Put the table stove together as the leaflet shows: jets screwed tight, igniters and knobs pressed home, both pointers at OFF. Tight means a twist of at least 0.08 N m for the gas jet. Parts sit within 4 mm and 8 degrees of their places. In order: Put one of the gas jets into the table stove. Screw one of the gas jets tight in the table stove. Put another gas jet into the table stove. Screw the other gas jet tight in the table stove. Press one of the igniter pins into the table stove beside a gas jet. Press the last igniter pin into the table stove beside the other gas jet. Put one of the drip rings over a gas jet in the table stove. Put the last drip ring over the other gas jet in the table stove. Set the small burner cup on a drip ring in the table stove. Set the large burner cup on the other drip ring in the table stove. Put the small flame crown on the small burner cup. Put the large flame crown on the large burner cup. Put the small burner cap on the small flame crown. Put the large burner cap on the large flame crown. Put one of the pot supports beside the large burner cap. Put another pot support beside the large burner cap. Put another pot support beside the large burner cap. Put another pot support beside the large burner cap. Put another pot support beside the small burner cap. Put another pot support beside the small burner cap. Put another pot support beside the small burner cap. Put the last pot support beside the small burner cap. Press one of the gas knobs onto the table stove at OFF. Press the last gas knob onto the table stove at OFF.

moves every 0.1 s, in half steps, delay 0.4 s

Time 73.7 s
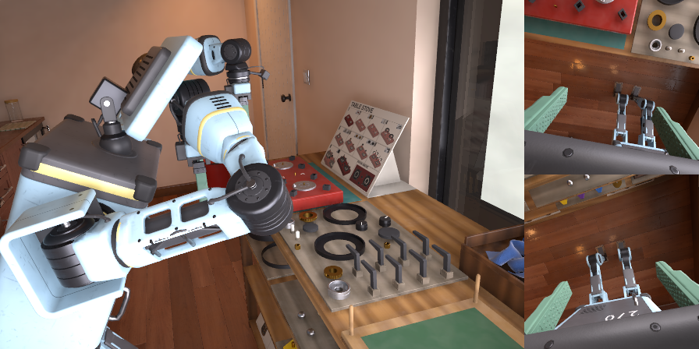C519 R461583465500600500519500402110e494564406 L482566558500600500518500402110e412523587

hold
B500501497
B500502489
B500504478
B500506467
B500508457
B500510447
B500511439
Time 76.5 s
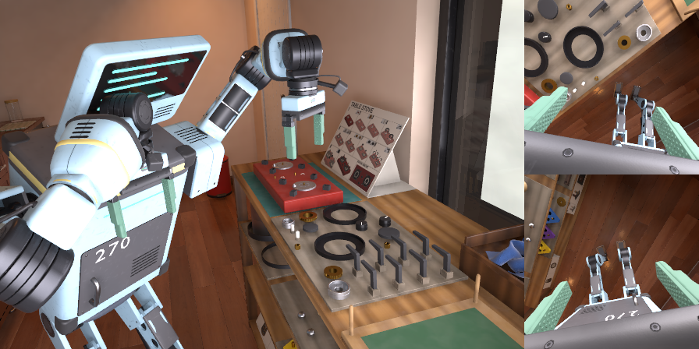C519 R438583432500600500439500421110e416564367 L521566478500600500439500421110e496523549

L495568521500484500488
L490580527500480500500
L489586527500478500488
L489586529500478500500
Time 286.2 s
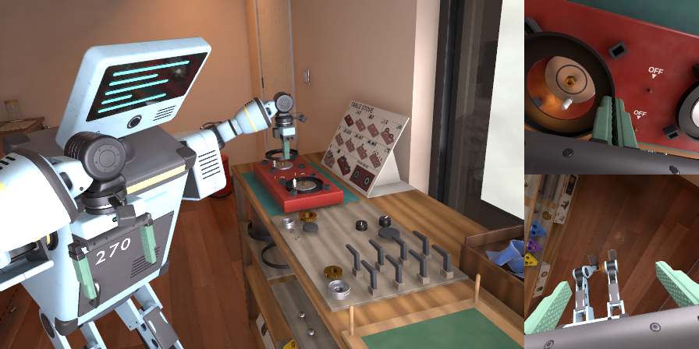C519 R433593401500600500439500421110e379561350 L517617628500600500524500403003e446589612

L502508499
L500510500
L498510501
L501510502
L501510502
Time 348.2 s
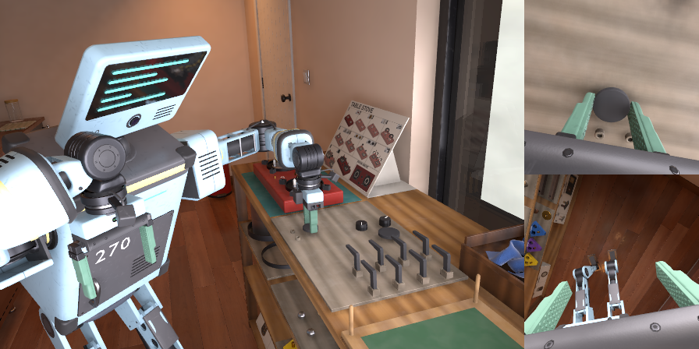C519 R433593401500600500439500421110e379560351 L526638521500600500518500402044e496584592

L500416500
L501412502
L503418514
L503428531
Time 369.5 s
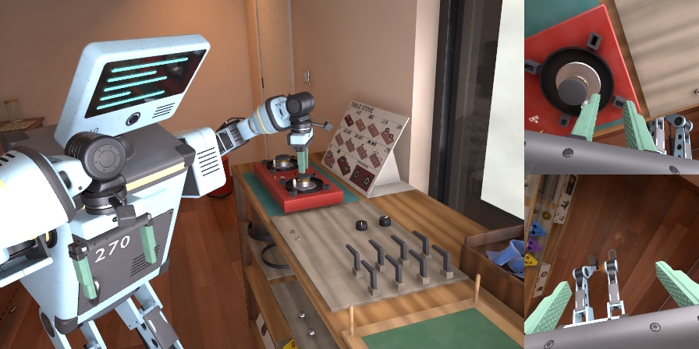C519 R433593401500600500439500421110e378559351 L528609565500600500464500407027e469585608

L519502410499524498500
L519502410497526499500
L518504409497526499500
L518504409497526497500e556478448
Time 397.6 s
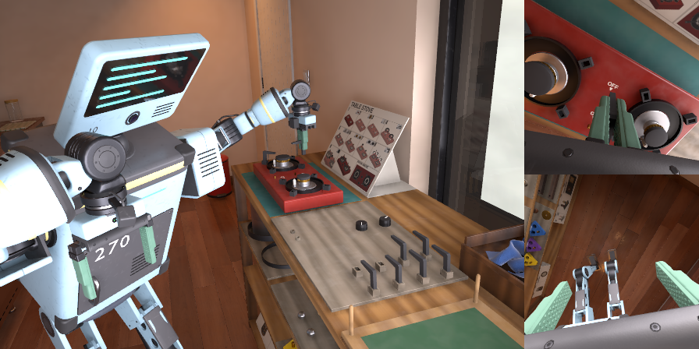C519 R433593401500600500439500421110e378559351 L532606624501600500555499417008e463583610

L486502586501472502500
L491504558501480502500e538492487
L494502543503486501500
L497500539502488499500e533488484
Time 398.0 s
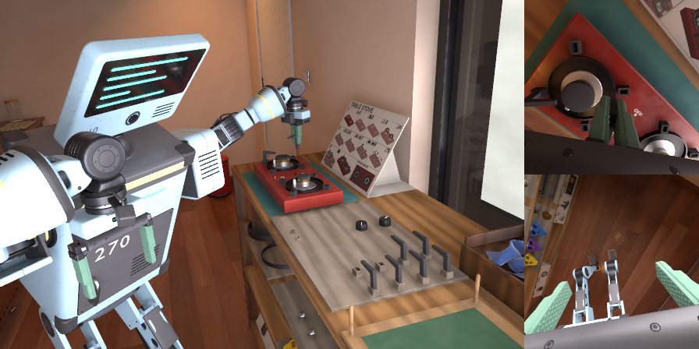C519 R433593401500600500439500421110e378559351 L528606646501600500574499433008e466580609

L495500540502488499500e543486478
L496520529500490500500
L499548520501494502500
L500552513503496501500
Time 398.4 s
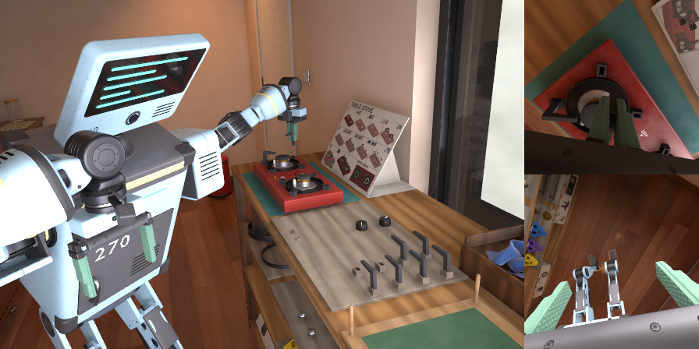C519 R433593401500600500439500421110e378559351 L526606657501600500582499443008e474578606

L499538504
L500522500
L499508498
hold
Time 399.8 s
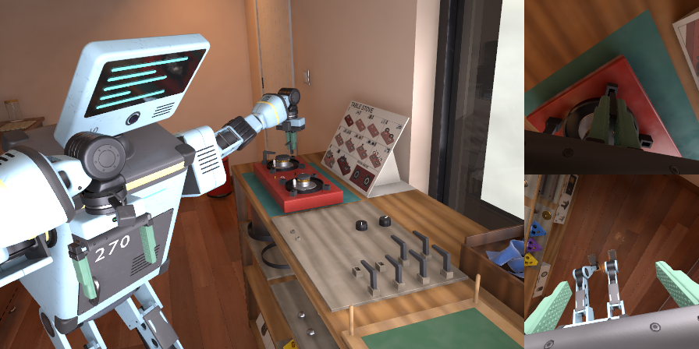C519 R433593401500600500439500421110e378559351 L524618662500600500585500448008e475584606

L498506501
L500506500
L500508500
L498510501
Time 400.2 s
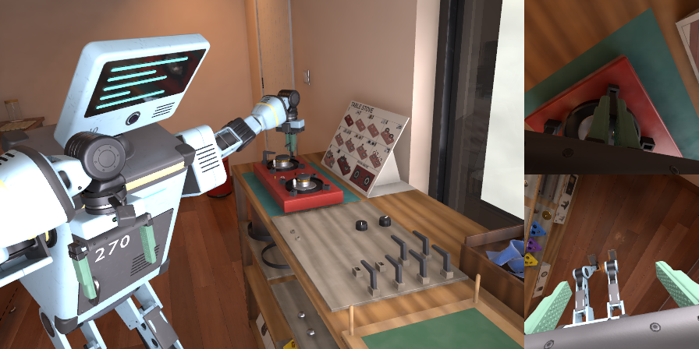C519 R433593401500600500439500421110e378559351 L524620662500600500585500448008e474585606

L498508501
L500508500
L500508500
L498508501
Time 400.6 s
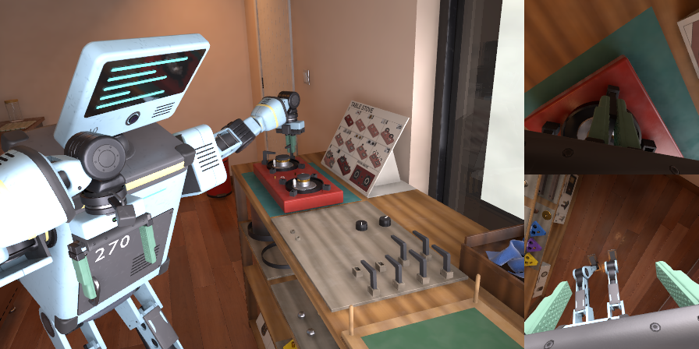C519 R433593401500600500439500421110e378559351 L524622662501600500585500448008e474586606

L498508501
L498508501
hold
L500500500
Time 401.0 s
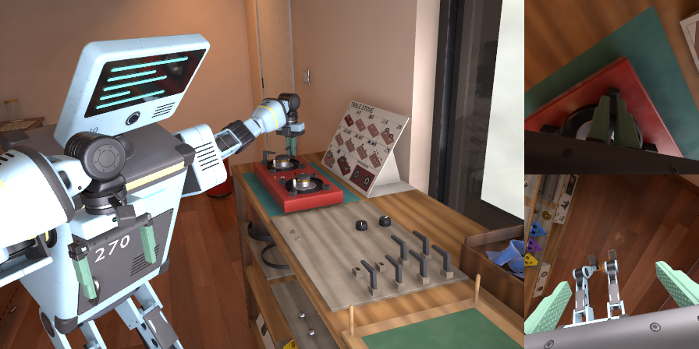C519 R433593401500600500439500421110e378559351 L524623662500600500585500448008e473587606

hold
hold
L498500501
hold
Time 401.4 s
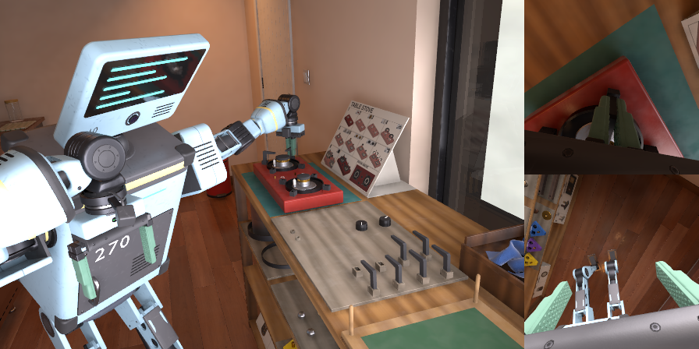C519 R433593401500600500439500421110e378559351 L524624662501600500585500448008e473587606

hold
L498500501500500500516
hold
hold
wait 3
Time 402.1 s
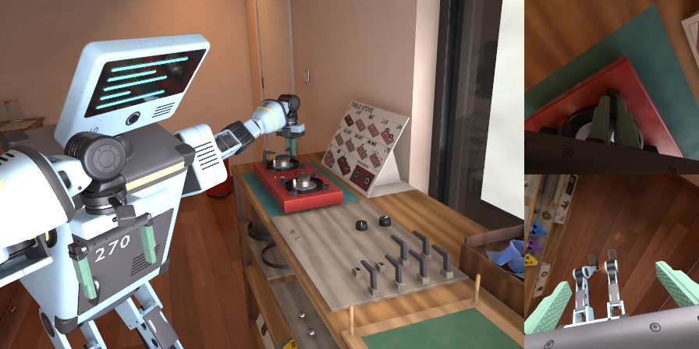C519 R433593401500600500439500421110e378559351 L524624662501600500585500448016e473587606

hold
L500480500
L501458497
L502436487500504500500
L507424472500510500500
L515434448500520500500e479484507
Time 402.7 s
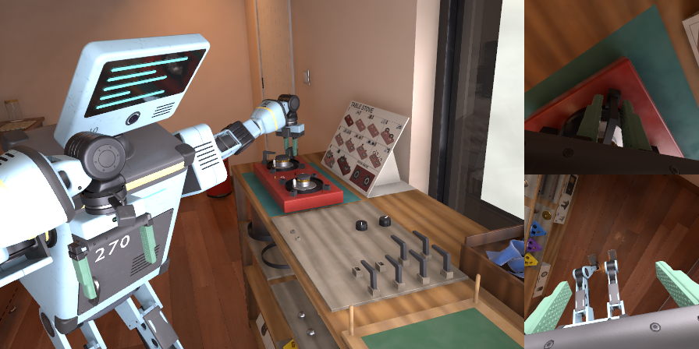C519 R433593401500600500439500421110e378559351 L524624662501600500585500448024e473586606

L524456424500528500500e461490516
L525478408501532502500e455496516
L526490401498534501500e465500510
L526498400498536501500
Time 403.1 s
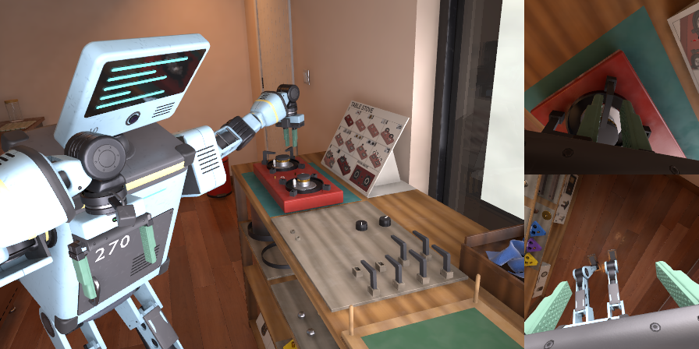C519 R433593401500600500439500421110e378559351 L525610658501600500583499444024e473582607

L528500399498536501500e490508501
L528502399497536499500
L528504399499536498500
L530504398499536498500
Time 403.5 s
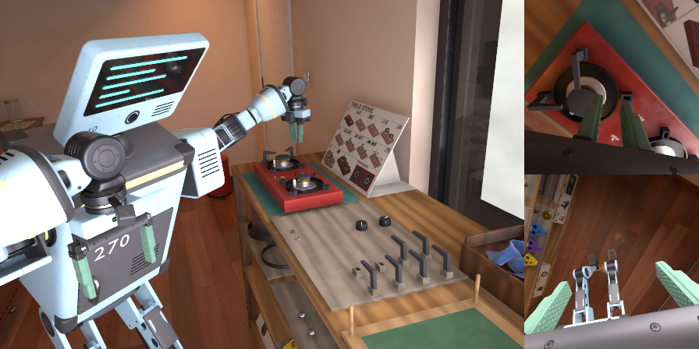C519 R433593401500600500439500421110e378559351 L530605638501600501567500426024e466582609

L531504398497534499500
L532504399497534499500e524496491
L530504400500536500500
L526504401500536500500
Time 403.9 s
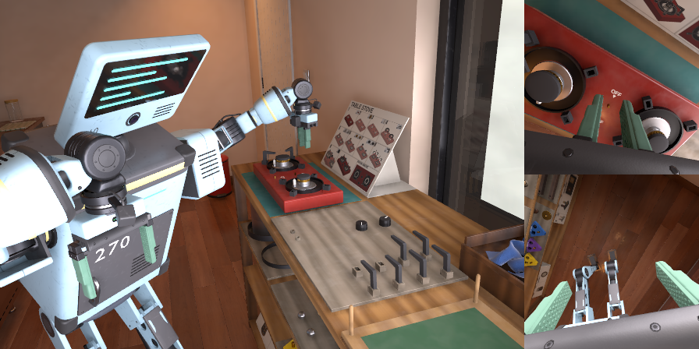C519 R433593401500600500439500421110e378559351 L536605617502600501545500411024e467584609

L528504401499536498500
L528504401497534499500
L528502401497534499500
L528500401499534498500
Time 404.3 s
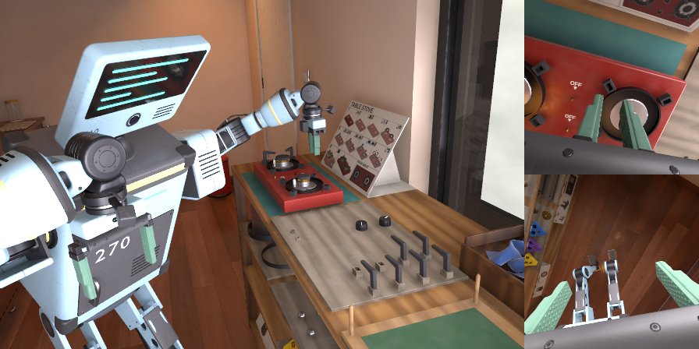C519 R433593401500600500439500421110e378559351 L542606596502600501520500402024e473583606

L528502401500534500500
L528502401500536500500
L528502399499536498500
L526502400499534498500
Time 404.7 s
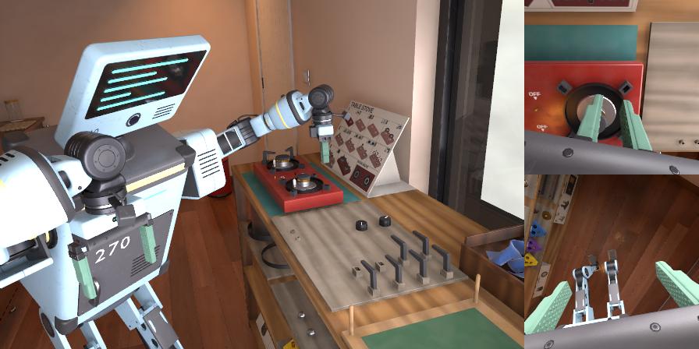C519 R433593401500600500439500421110e378559351 L548607574503600499495499400024e483583601

L524502400499534498500
L526504400497534499500e549480453
L526504400497534499500
Re498500501 L528504399499534498500e548472443
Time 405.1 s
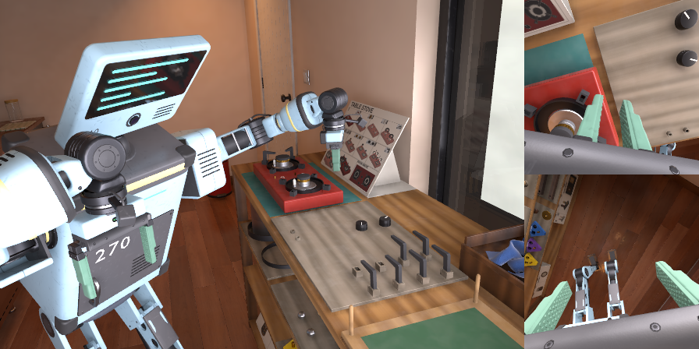C519 R433593401500600500439500421110e378559351 L554607553504600499469500405024e495581593

L528504399499536498500
L530496400499536498500
L531502402499534498500
L529504403497534499500
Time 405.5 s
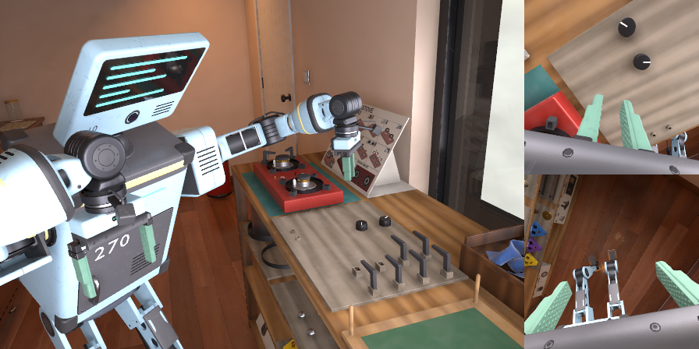C519 R433593401500600500439500421110e378558351 L560608531504600497446499416024e506576581

L525504404497534499500
L525504402499534498500
L526502401499534498500
L529502403497536499500
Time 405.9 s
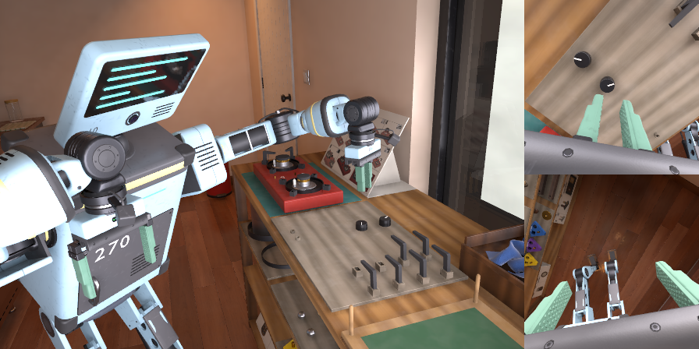C519 R433593401500600500439500421110e378558351 L566608510504600496426500433024e515571566

L530506405497536499500
L525518410499532498500
L522534418499526498500
L513550448497516499500
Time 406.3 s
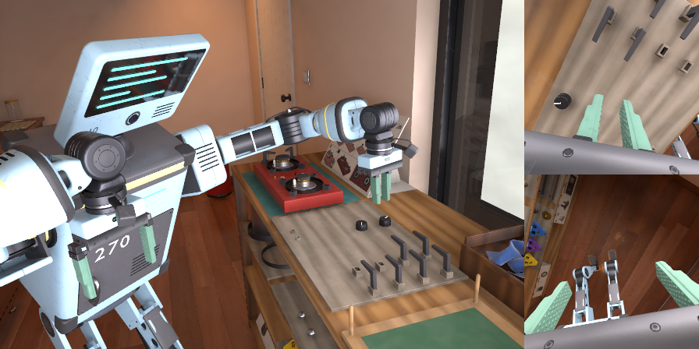C519 R433593401500600500439500421110e378558351 L571609491503600494413500451024e520569552

L505562479
L501552497
L500534500499500498500
L500516500
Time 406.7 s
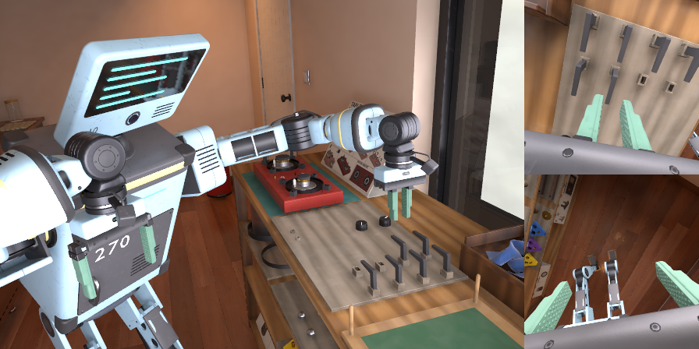C519 R433593401500600500439500421110e378559351 L577614470501600493403499475024e524570529

L502506499500500500500
hold
L500500500
hold
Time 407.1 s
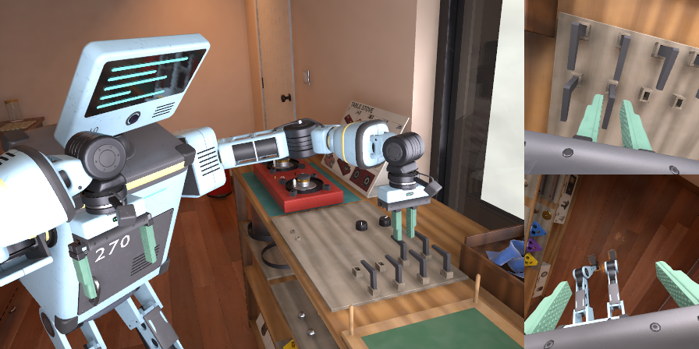C519 R433593401500600500439500421110e378559351 L577623469502600492403500476024e524573530

L500504500
L500510500
L500518500
L498524501e501502502
L498528501
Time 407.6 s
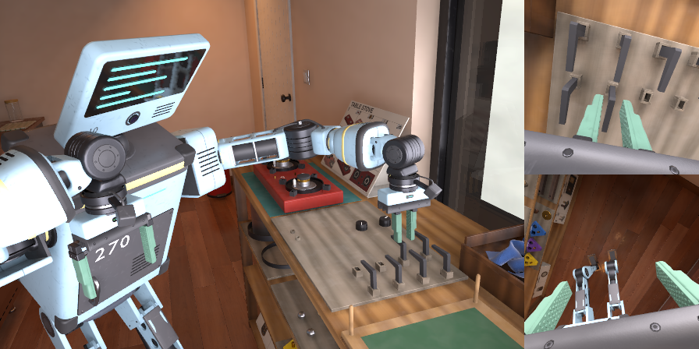C519 R433593401500600500439500421110e378559351 L577624469502600492403500476024e524573530

L500528500
L500528500
L499522498
L499516498
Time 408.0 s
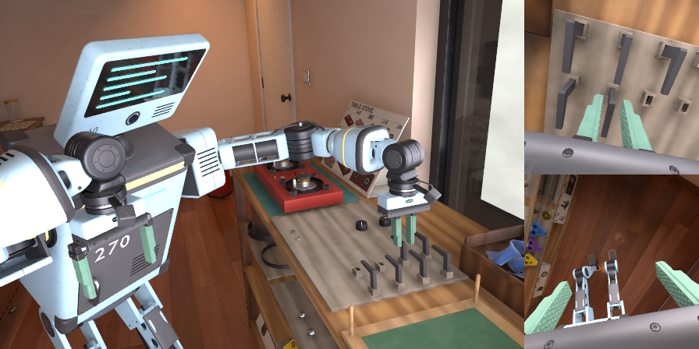C519 R433593401500600500439500421110e378558351 L577628469502600492403500476024e524574530

L502510499
L502506499
hold
hold
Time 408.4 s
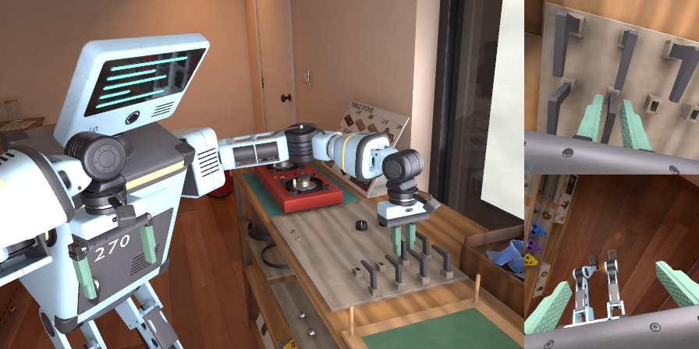C519 R433593401500600500439500421110e378558351 L577633469502600492403500476024e524576530

hold
L498498501
L497498499500500500476
hold
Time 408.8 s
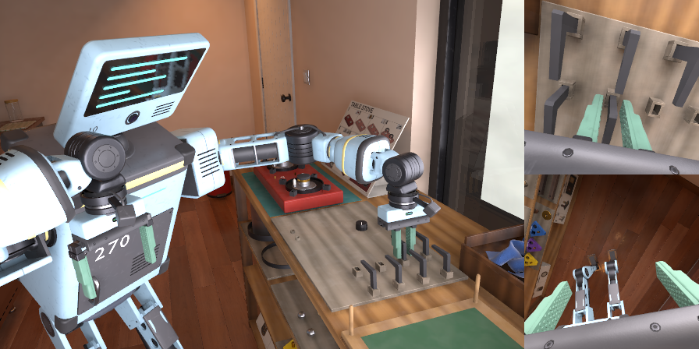C519 R433593401500600500439500421110e378558351 L577634468502600492403500476024e524576530

hold
L500500500
hold
hold
L501480502
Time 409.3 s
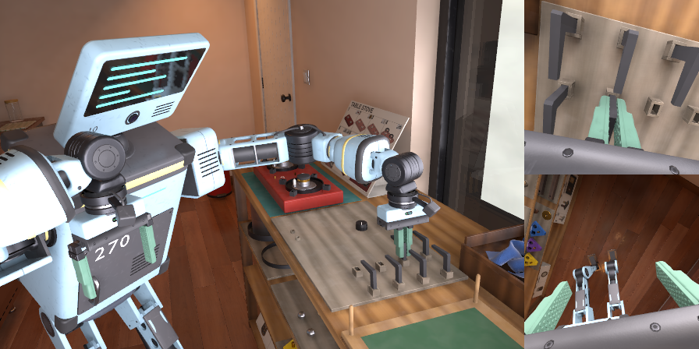C519 R433593401500600500439500421110e378558351 L577634468502600492403500476008e524576530

L498456507
L494430524500498500500
L488416543503494501500
L484412557504490501500
L483420566505488502500
L482436574505488502500
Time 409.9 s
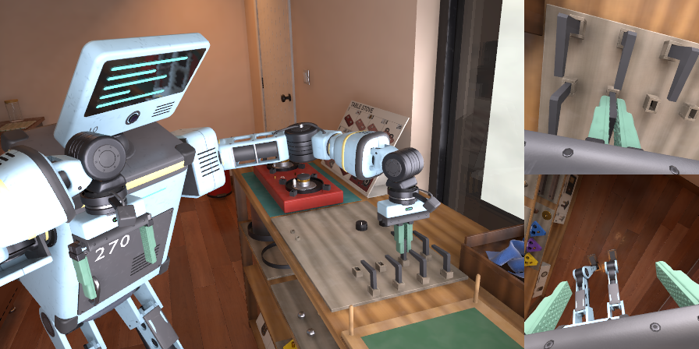C519 R433593401500600500439500421110e378558351 L577628469502600492403500476008e524572532

L481452583503486503500
L476474593503486501500
L474492600501486502500
L473500603501488502500
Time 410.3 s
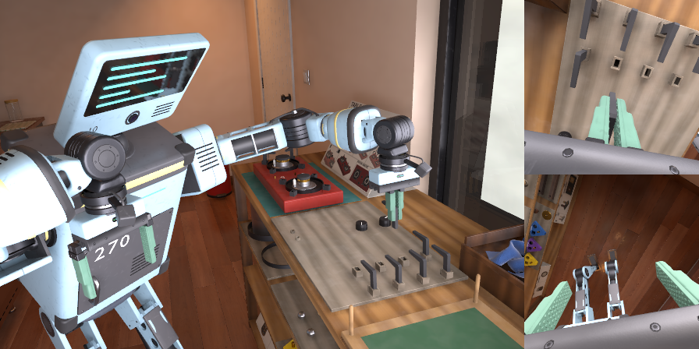C519 R433593401500600500439500421110e378558351 L573610482502600495405500469008e521565544

L472498601501488502500
L470500600503486501500
L469502602503486501500
L471500604503486501500
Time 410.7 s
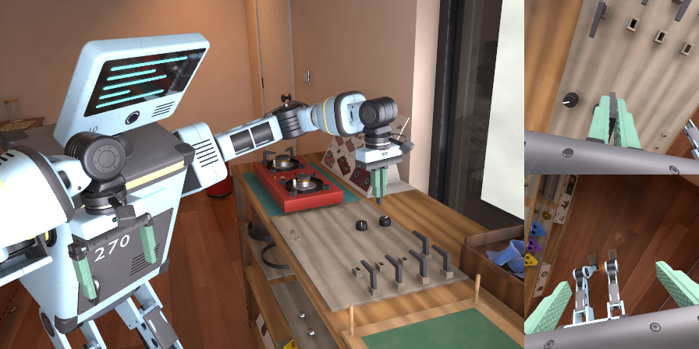C519 R433593401500600500439500421110e378558351 L568606502502600496409500459008e516566563

L475500602501486502500
L475500602500488500500
L474500600500488500500
L472498599503486501500
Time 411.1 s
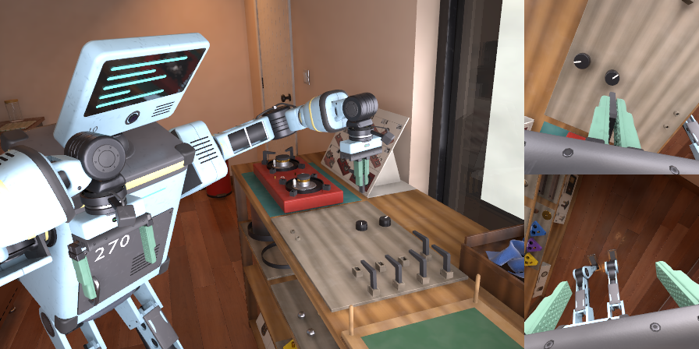C519 R433593401500600500439500421110e378558351 L562606524502600497413500451008e507572580

L471498597503486501500
L474498588501488502500
Re498500501 L476498576501490502500e461516529
Re500502500 L478498576503490501500e458500530
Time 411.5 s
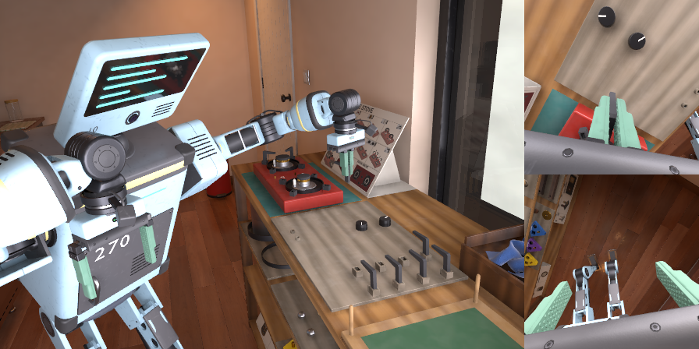C519 R433593401500600500439500421110e378558351 L556606546502600497418500442008e497580592

L474500588503488501500e449498535
Re500500500 L470500595500488500500e444498533
L471502597500486500500
L472502599503486501500e451496524
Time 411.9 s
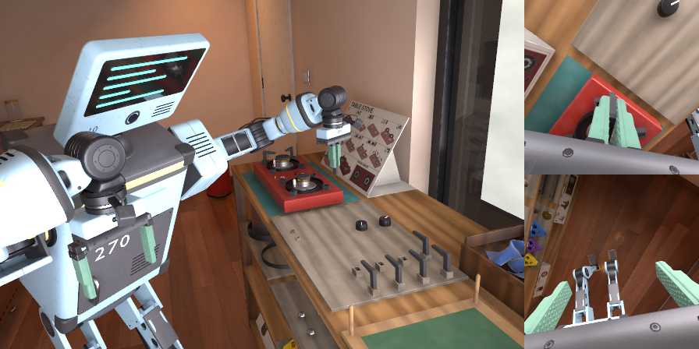C519 R433593401500600500439500421110e378558351 L551606564501600498423499436008e488585599

L474498599502486499500
L474498599503486501500e457492517
L474498599501488502500
L474496600500488500500e468490511
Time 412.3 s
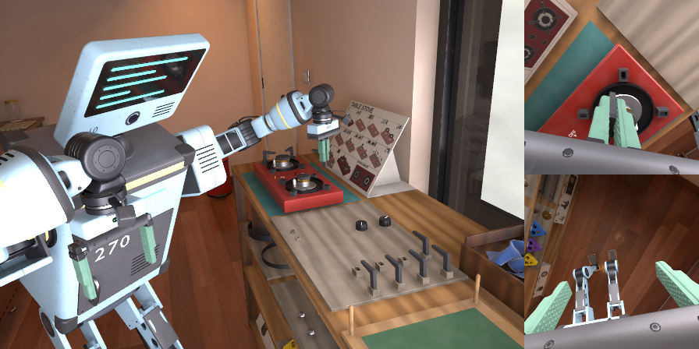C519 R433593401500600500439500421110e378558351 L545606585501600498430499428008e476585605

L472498601500486500500
L470500602503486501500
L472504599503486501500
L476518587502488499500
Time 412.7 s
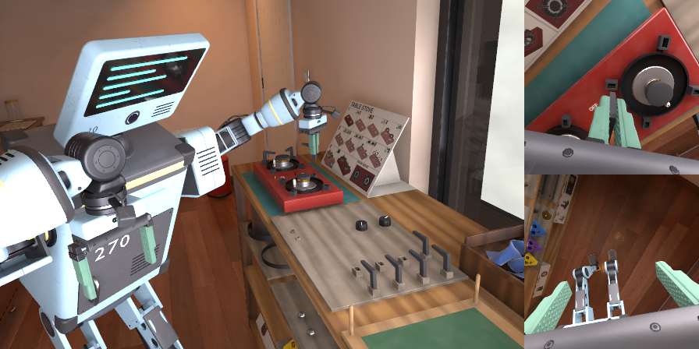C519 R433593401500600500439500421110e378558351 L539605606500600498437499422008e468583608

L486542556502492499500
L494558525
L501548508
L501530502
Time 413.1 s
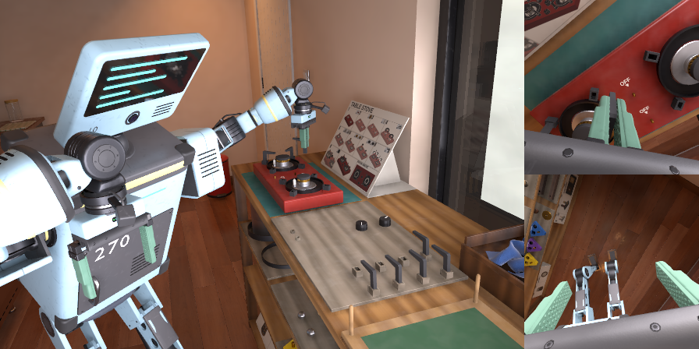C519 R433593401500600500439500421110e378558351 L533606628500600499446499416008e465582609

hold
hold
hold
hold
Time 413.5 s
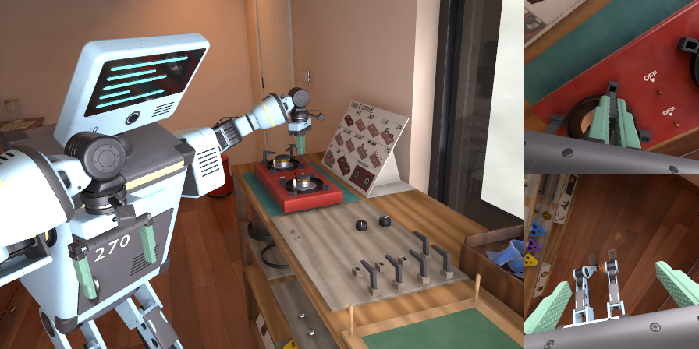C519 R433593401500600500439500421110e378558351 L532616633500600500448500415008e462585610

L500502500
L500504500
L499506498
L499506498
L498506501
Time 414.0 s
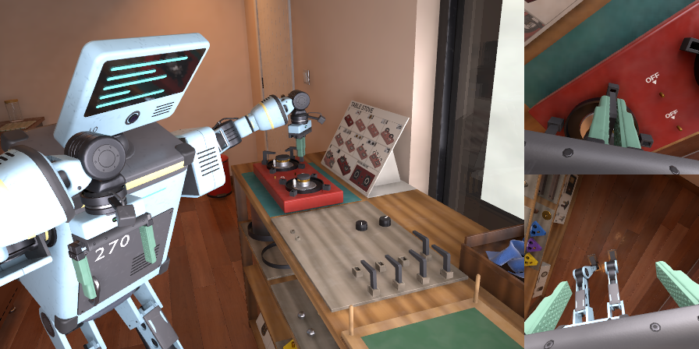C519 R433593401500600500439500421110e378558351 L532617633500600500448500415008e462585610

L498508501
L498508501
L500508500
L500508500
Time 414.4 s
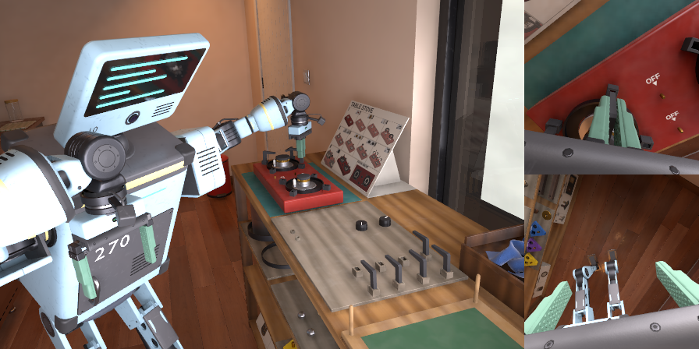C519 R433593401500600500439500421110e378558351 L532618633500600500448500415008e461586610

L500508500
L500498500
hold
hold
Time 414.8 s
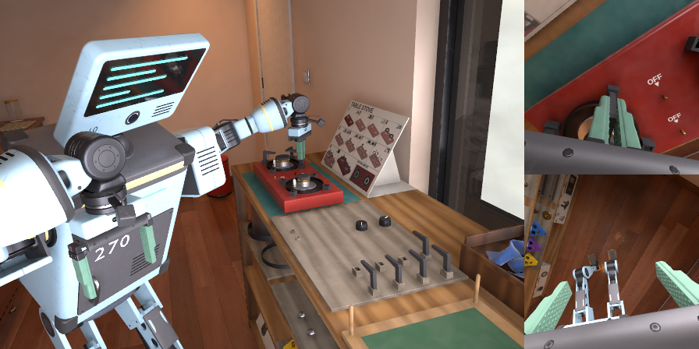C519 R433593401500600500439500421110e378558351 L532620633500600500448500415008e461587610

hold
hold
hold
hold
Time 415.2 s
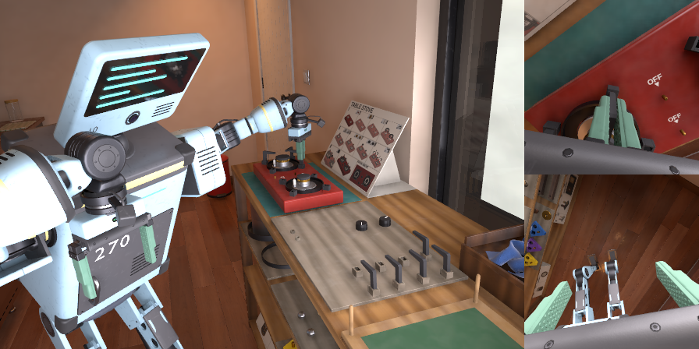C519 R433593401500600500439500421110e378558351 L532620633500600500448500415008e461587610

L500502500
L500504500
L500504500
L500504500
L500504500
L502504499
L502504499
L500504500
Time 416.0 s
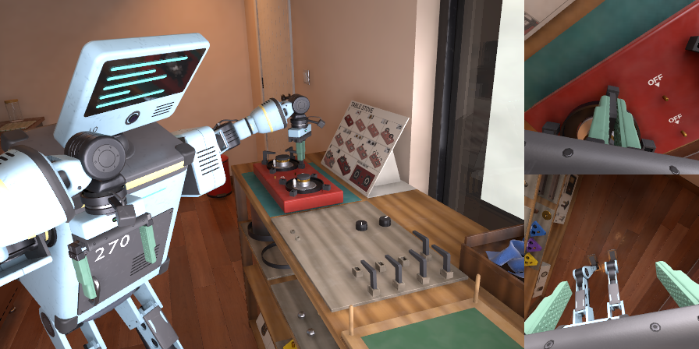C519 R433593401500600500439500421110e378558351 L532621633500600500448500415008e461587610

L500504500
L500504500
L500504500
L502504499
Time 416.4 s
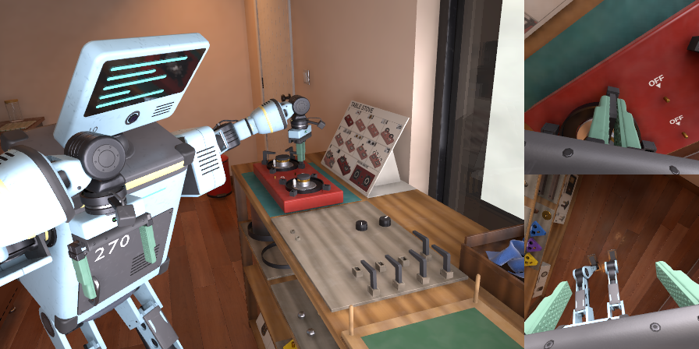C519 R433593401500600500439500421110e378558351 L532622633500600500448500415008e461587610

L502504499
L500504500
L500504500
L500504500
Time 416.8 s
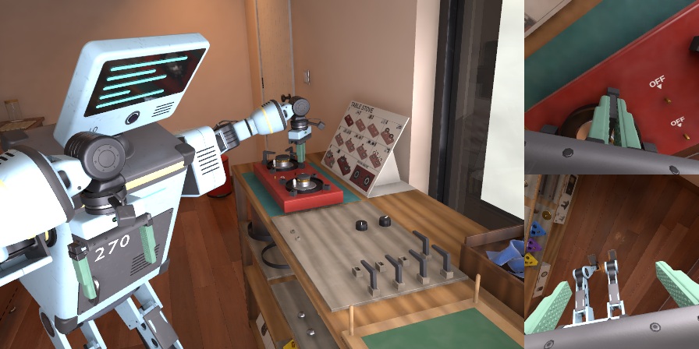C519 R433593401500600500439500421110e378558351 L532623633500600500448500415008e460587610

L500504500
L500504500
hold
hold
